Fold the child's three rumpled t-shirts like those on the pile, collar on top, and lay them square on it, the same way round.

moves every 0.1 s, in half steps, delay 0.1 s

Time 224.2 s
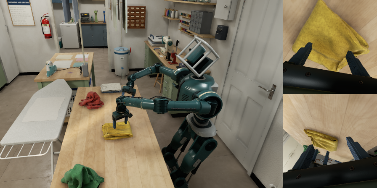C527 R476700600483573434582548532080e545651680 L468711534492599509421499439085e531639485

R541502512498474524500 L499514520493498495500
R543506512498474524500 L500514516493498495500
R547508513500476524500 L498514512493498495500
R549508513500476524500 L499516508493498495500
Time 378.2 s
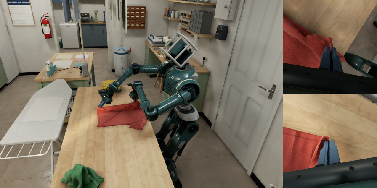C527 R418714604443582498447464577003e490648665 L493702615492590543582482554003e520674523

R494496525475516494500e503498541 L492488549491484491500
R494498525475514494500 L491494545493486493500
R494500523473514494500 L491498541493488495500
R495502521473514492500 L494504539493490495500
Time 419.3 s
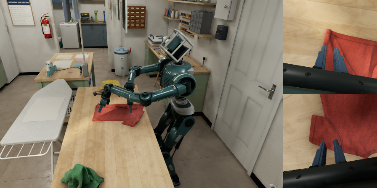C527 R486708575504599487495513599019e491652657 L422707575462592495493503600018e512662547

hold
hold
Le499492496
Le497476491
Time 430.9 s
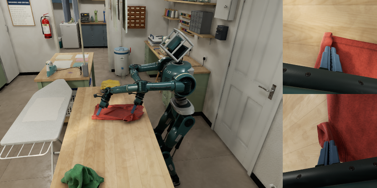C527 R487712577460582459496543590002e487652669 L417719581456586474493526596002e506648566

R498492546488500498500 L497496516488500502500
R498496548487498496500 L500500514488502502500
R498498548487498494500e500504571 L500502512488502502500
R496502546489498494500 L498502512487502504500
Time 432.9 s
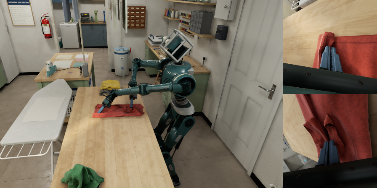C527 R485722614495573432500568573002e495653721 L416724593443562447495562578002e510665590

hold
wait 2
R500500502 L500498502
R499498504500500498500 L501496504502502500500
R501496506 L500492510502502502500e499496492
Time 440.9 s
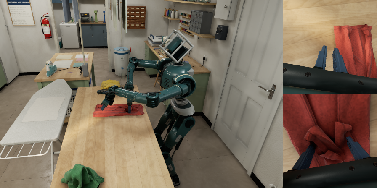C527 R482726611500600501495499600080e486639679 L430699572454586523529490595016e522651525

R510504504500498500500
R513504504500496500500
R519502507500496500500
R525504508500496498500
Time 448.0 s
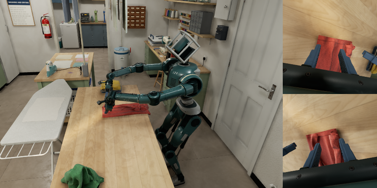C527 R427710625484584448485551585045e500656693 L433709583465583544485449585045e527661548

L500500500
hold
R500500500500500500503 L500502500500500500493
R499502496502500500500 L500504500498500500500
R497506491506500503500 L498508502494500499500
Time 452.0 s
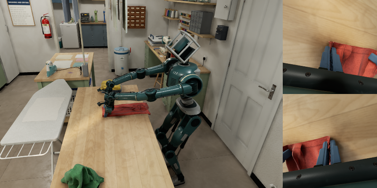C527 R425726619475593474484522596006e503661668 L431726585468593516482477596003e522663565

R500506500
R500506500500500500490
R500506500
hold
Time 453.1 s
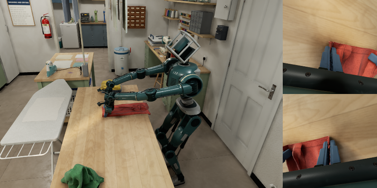C527 R425726619475593474484523596004e503662668 L431726585468593516482477596003e522663566

R504492501491498494500 L500492498512502500500
R506484501487496496500 L502482500516504501500
R512474502482490499500 L504472501517508505500
R513468504481484503500 L506468501517516509500
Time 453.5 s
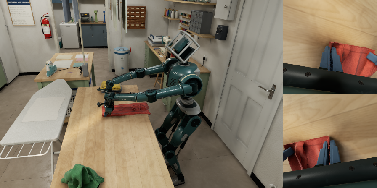C527 R426725619478592468483529594004e502661673 L431724585468592524484470594003e523664562

R513466504483478507500 L508468499514522514500
R514470502484476511500 L510468502511524518500
R512472502486474514500 L514470502509524518500
R513472504487474514500 L515470505509526518500
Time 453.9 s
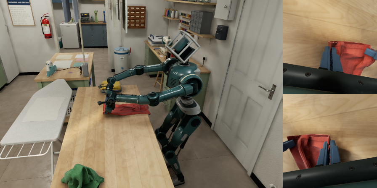C527 R428718620479586454468539586004e500660688 L433717585463585537501460592003e527665550

R514472502487474514500 L517474505507526517500
R514474502487474514500 L519476505507526517500
R518474503487474516500 L519476505505526519500
R522472504491476519500 L519476505503524519500
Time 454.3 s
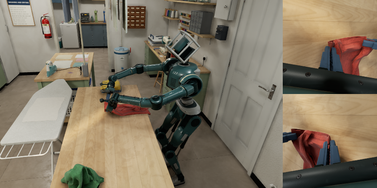C527 R431712620480579442448542575004e501661698 L436711586460578549523457587003e531667541

R526472504493476519500 L523472506501524520500
R527470507493474519500 L525470506501526520500
R527472507493474519500e509498542 L528472505501526520500
R529472507493476519500 L529472507501524520500e522502467
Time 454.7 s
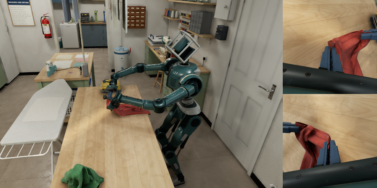C527 R436706622481572434430538561004e503662707 L441705587459572556545462581003e536668534

R532472505493476519500 L533472508501524520500
R534472504493474519500 L533470508501524520500
R537480506495474519500 L537478508499524520500
R537476508495476519500 L537478508500526522500
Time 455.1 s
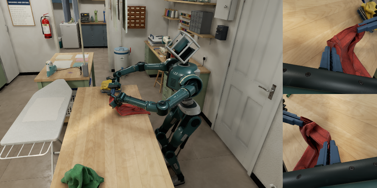C527 R443700623484566427416529545004e505661716 L448699589459565564563470571003e541669528

R537478508493476519500 L537478510501526520500
R535484508493476519500 L537482510501524520500
R535486510494476521500 L537484510496522522500
R539486511496478524500 L539484509496522524500
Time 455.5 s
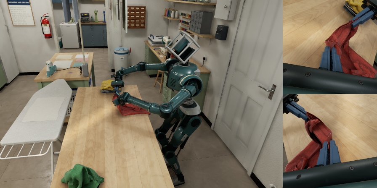C527 R450696625488560421406518528004e508664723 L456695591461559571579482559003e546672523

R541486509498480526500 L541486509496520526500
R539488509498480524500 L543488509496520526500
R539488509498480524500 L543490509494520523500e526500480
R541488511496480524500 L541490509494520523500
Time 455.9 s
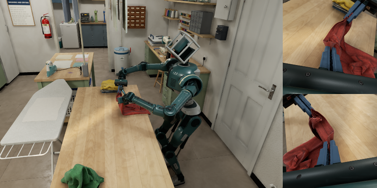C527 R458693627490556418401501513004e512665729 L464692593461555574589500546003e552673519

R545490512496478526500 L543492507494520523500
R545492510498478526500 L545494510494520523500
R545494508498480524500 L545494510494520525500
R545496508498482524500 L545496510494520525500
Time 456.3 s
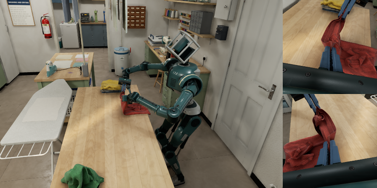C527 R467691629492552415402483498004e517667735 L474690595463552577593517533003e557674515

R543500509500484526500 L543502507492516525500
R543506509501484529500 L541506507491514527500
R543510511501486529500 L543510509489514527500
R545514510501486529500e528496529 L545514512489514527500
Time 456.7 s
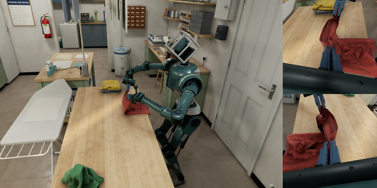C527 R476691631493551414408464487004e522668741 L483690597463550578591537520003e564675511

R545516510501486531500 L543516511489514527500e531496485
R545520508501486531500 L543518507489514529500
R547524508501486529500 L543520507489512529500
R547526508503488529500 L543524507489512527500
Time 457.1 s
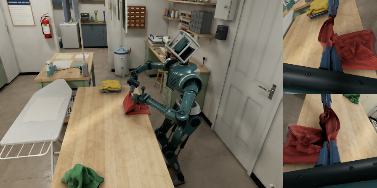C527 R486694634490549413420445478004e528667747 L492693600461549578583556507003e571675508

R545524508503488529500 L544526505487514526500
R543524507501486529500 L546526506487514526500
R545528510503486529500 L548528506487512526500
R545532512503488529500 L546530506487512526500
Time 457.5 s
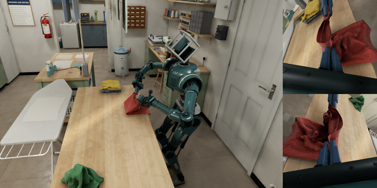C527 R495699635488548413436429470004e534668751 L502698601458548577570571494003e578675506

R547536512505488529500 L545534510487512526500
R543538509506488527500 L543538511488512524500
R537534508504488523500 L537536510488512522500
R532528505503490519500 L527528509489510516500
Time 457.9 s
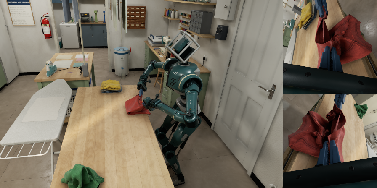C527 R504707638486547413455419463004e540668755 L511706603456547577555582481003e585676505

R522518504502494512500 L519520505492506511500
R512510502501498508500 L512512504497502508500
R504506501501498504500 L506506501
hold
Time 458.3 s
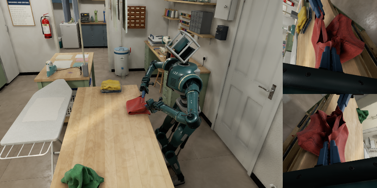C527 R509711639485547413465415460004e542668756 L516710605455547576546585474003e587677505

L500500500
hold
hold
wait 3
R504502499502500502500 L504502501498502502500
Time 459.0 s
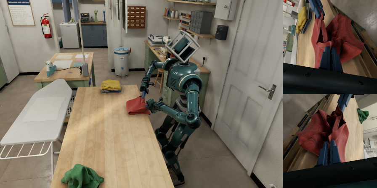C527 R509711639485547413466415460004e542668756 L516710605455547576546585474003e587677505

R507506495501498506500 L510504500495502505500
R513512494502496511500 L519510497494504509500
R521518493504494513500 L525518496492506511500
R532526493505492519500 L531526499487508516500
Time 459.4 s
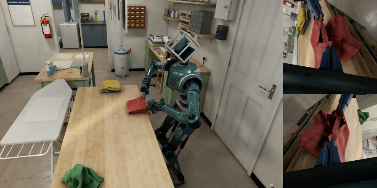C527 R511713638484548413471414458004e542670756 L519712604455547575541586470003e589677504

R538532492506490523500 L534528502485510520500
R534532493507492521500 L530526501485510518500
R523526496507492517500 L522520500487508514500
R514518498506494513500 L514516500492506509500
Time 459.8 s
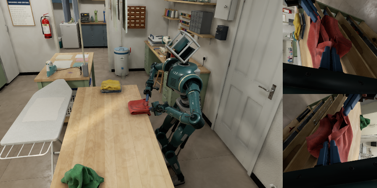C527 R518719636482549414487413453004e544675755 L525718605454550573528587459003e593677504

R510510500503496509500 L508512501495504505500
hold
L500502500
hold
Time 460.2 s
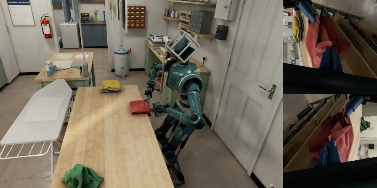C527 R520721636482549415493413451004e546677755 L527720605454551573524586455003e594678504

hold
hold
hold
R500500500500500500516 L500500500500500500515
hold
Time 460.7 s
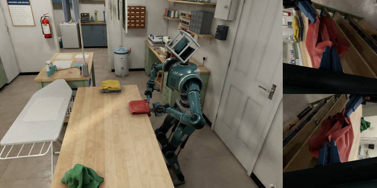C527 R520721636482549415492413451004e546677755 L527720605454551573524586455003e594678504

hold
hold
hold
hold
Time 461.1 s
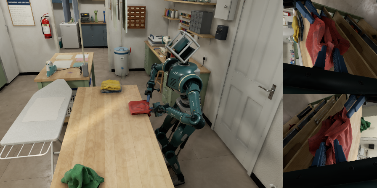C527 R520721636482549415492413451020e546677755 L527720605454551573524586455018e594678504

hold
hold
Le491490494
Le483482493
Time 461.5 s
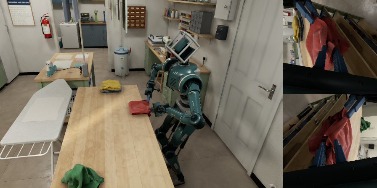C527 R520721636482549415492413451020e546677755 L527720605454551573524586455018e594678504

Le481478493
Le481476495
Le481476495
Le481478495
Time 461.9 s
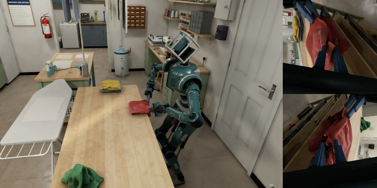C527 R520721636482549415492413451020e546677755 L527720605454550573524586455018e590673503

Le482480497
Le484480497
Le482480499
Le482482499
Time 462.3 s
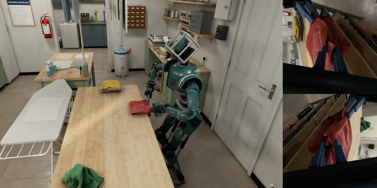C527 R520721636482549415492413451020e546677755 L527720605453550573524586456018e586669502

Le482482499
Le484482499
Re494494501 Le486484500
Re486484500
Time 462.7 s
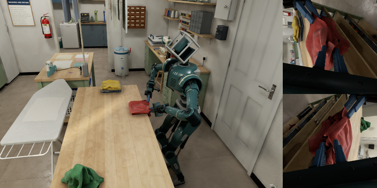C527 R520721636482549415492413451020e546677755 L527720605454550573524586456018e583665502

Re480478499
Re478476498
Re480478497
Re480478497
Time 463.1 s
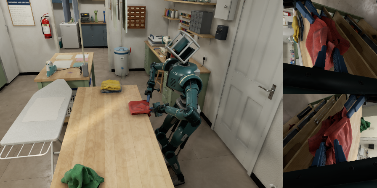C527 R520721636482549415493413452020e542673755 L527720605454551573524586456018e582664502

Re480478497
Re481480495
Re481478495
Re481480495
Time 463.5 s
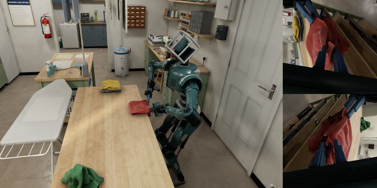C527 R520721636482549415492413451020e538668754 L527720605454551573524586455018e582664502

Re481480493
Re483480493
Re483480493
Re483480493
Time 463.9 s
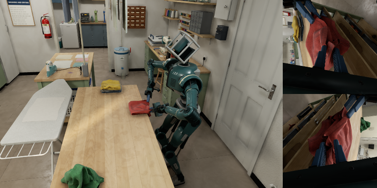C527 R520721636482549415493413452020e534664752 L527720605454551573524586455018e582664502

Re481480491
R500498502 L500500498
R503496505 L503500496
R506490515500500502500 L506496491502500502500
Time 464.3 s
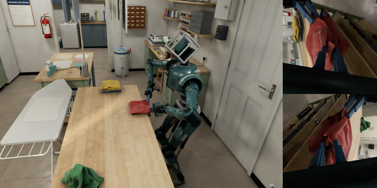C527 R520721636482549415493413451020e531661751 L527720605454551573524586455018e582664502

R506486525 L511492484
R504486539500498502500 L514492476501502504500
R502488549499498504500 L515492468501502504500
R501494557497496506500 L516498462501504506500
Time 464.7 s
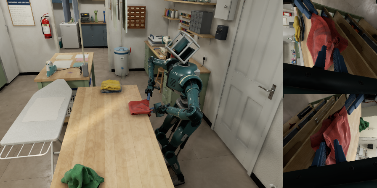C527 R521718642482549415494413452020e537657755 L529718601453549573522587456018e587662501

R498500559496494510500 L515506458500504510500
R497510556498494514500 L513514460498506514500
R496518550498494514500 L512522464498508514500
R497524542498494514500 L509524469498508514500
